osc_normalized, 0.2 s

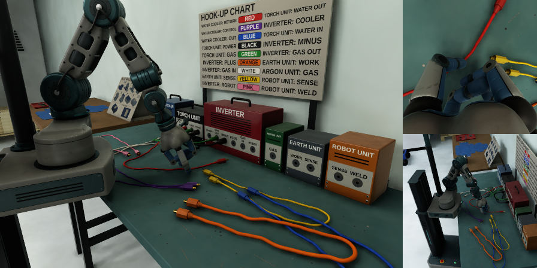R 416 62 22, 34 -5 -94, -16 -99 -1, 26, tips 0 -23 158, -12 0 127, 0 22 157, 24 0 97. Base. Camera 138 -742 391, 37 88 -28, 92 -39 -2

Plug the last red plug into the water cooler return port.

[-0.055, -0.093, 0.006, 0.000, 0.000, 0.000, 0.69, 0.000, 0.000, 0.000, 0.000, 0.000, 0.000, 0.000, 0.000, 0.000, 0.000, 0.000, 0.000, 0.000, 0.000, 0.000]
